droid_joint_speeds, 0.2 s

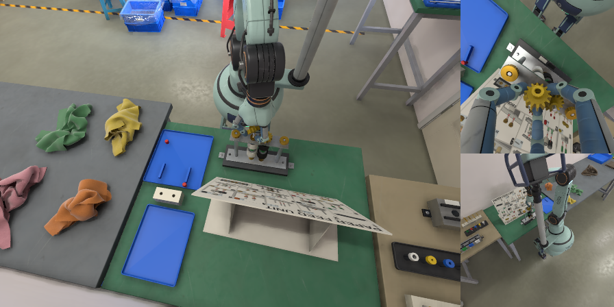R joints -14 -16 133 -3 52 -81, 257 63 943, 0 0 -100, -13 99 0, 30, tips 0 -26 146, 21 14 145, -15 10 143. Torso joints 155. Base. Camera 626 71 1484, -47 -11 -88, -18 98 -3

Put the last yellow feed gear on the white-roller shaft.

[0.01, 0.03, 0.03, 0.00, -0.06, -0.01, 0.84, 0.000, -0.015, 0.005, 0.014, 0.013, 0.006, 0.000, 0.000, 0.000, 0.000, 0.000, 0.000, 0.00]
